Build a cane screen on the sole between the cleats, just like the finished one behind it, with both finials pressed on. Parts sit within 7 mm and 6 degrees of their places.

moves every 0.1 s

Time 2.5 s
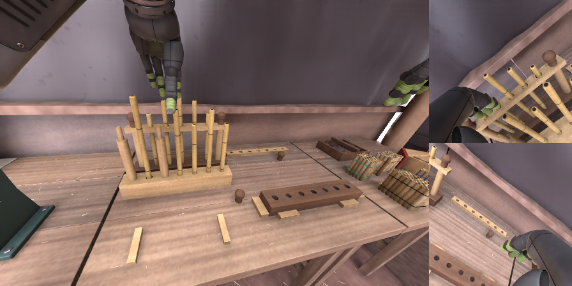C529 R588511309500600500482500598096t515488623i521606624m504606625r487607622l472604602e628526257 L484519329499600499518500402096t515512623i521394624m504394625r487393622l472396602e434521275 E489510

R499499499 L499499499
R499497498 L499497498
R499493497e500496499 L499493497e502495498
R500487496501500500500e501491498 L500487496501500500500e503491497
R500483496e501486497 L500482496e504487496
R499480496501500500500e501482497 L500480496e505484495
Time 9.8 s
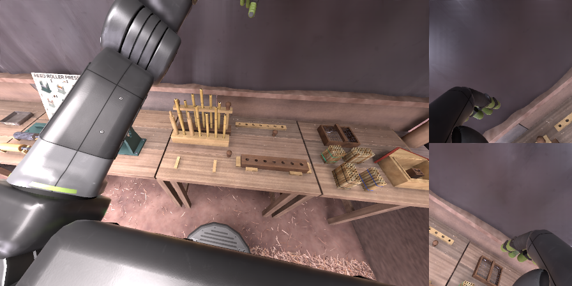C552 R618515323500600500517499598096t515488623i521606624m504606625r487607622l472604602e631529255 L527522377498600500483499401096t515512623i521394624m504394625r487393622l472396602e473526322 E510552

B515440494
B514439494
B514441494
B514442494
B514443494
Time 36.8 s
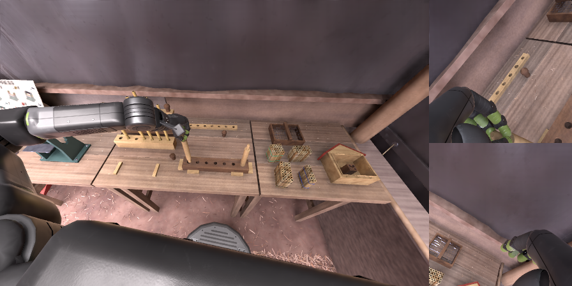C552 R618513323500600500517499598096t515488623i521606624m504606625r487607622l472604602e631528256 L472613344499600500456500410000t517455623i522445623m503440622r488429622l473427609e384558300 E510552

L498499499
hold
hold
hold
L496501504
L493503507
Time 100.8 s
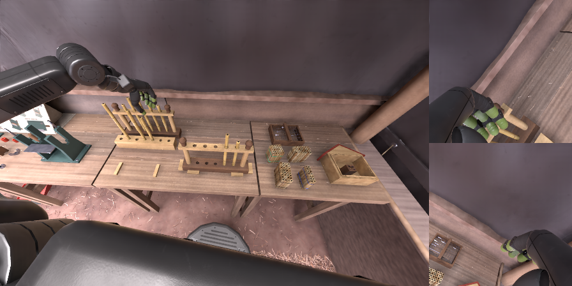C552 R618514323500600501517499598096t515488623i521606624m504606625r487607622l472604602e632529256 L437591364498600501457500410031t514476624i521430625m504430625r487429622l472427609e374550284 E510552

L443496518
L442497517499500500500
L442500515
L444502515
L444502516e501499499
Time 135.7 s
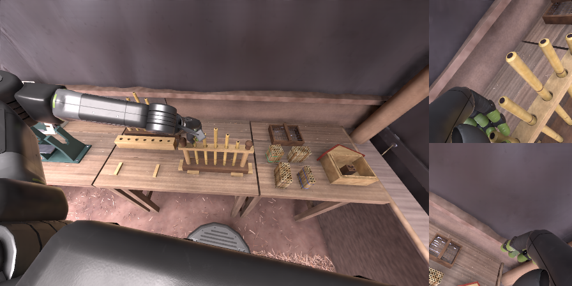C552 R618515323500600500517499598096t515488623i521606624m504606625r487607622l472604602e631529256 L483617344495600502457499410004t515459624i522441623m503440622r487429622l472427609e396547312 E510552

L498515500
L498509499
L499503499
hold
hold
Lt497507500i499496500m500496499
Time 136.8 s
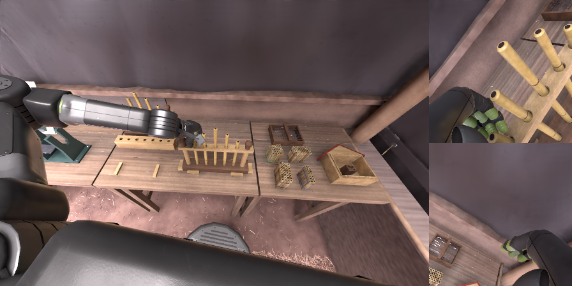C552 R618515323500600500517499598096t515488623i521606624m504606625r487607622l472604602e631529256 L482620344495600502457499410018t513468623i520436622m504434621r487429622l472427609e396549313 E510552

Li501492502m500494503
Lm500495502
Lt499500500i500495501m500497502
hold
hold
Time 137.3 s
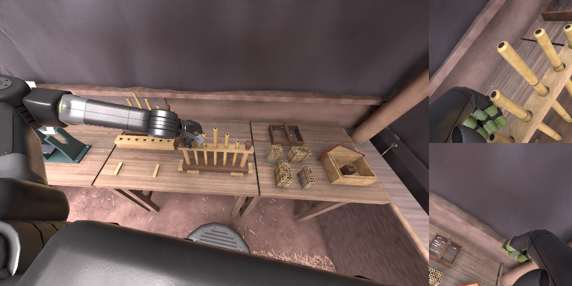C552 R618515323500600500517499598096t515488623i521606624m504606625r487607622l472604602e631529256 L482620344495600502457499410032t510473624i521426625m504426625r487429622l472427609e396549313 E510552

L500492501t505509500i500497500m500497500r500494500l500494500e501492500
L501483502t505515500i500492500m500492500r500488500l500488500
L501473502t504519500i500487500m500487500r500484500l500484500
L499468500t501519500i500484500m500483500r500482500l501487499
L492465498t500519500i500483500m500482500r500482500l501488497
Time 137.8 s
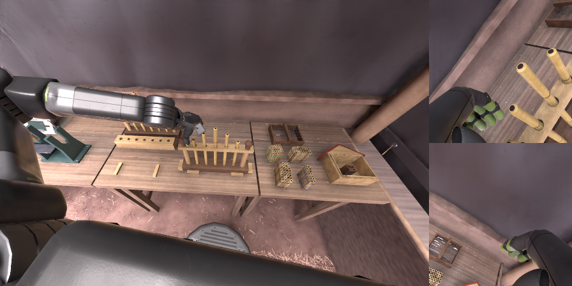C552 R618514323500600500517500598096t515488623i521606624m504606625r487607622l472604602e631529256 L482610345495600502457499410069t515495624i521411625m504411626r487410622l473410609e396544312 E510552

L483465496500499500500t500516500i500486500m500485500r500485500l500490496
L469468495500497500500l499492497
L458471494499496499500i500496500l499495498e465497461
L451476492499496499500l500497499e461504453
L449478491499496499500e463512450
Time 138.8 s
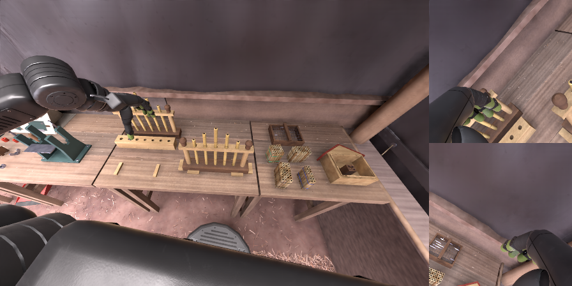C552 R618514323500600501517499598096t515488623i521606624m504606625r487607622l472604602e632529256 L441588339499600500467500405094t515508624i521399625m504399626r487399622l472400605e369552272 E510552

L479501498
L490502499
hold
hold
hold
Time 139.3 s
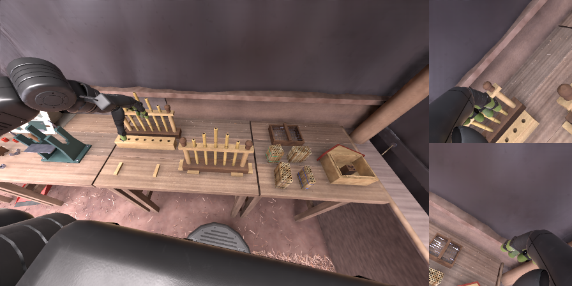C552 R618514323500600501517499598096t515488623i521606624m504606625r487607622l472604602e632529256 L437589338498600500469499405094t515508624i521399625m504399626r487399622l472400605e368555267 E510552

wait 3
L501500501
hold
hold
L500499500
hold
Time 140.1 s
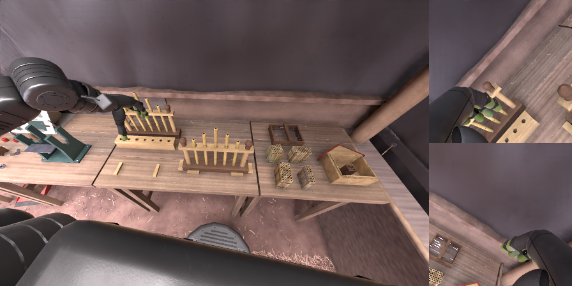C552 R618514323500600501517499598096t515488623i521606624m504606625r487607622l472604602e632529256 L438589338498600500469499405094t515508624i521399625m504399626r487399622l472400605e368555267 E510552

hold
hold
hold
hold
hold
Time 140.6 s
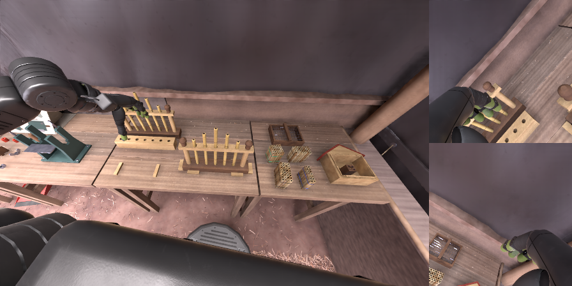C552 R618514323500600501517499598096t515488623i521606624m504606625r487607622l472604602e632529256 L438589338498600500469499405094t515508624i521399625m504399626r487399622l472400605e368555267 E510552

done
